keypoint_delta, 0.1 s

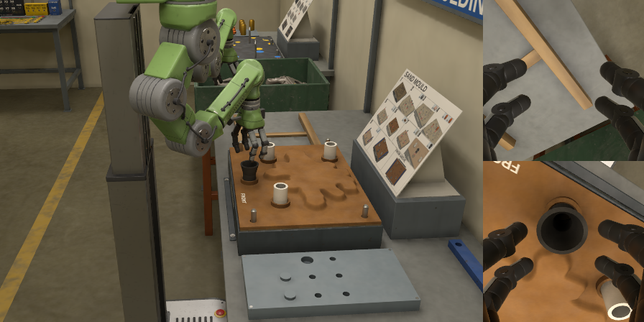R 24 693 1505, -1 100 0, -56 -1 83, 60, tips 19 -38 146, 18 38 147, -18 38 147, -18 -38 146. L -62 647 2083, 0 100 0, -84 0 54, 63, tips 18 39 146, 18 -40 146, -18 -39 146, -18 39 147. Base. Camera 891, 0 43 90, 100 0 0

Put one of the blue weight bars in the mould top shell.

R498500501504500496499500504t500500500i500500500m500500500r500500500 L499500501495501502503501497t500500500i500499500m500500500r500501500 B509485504
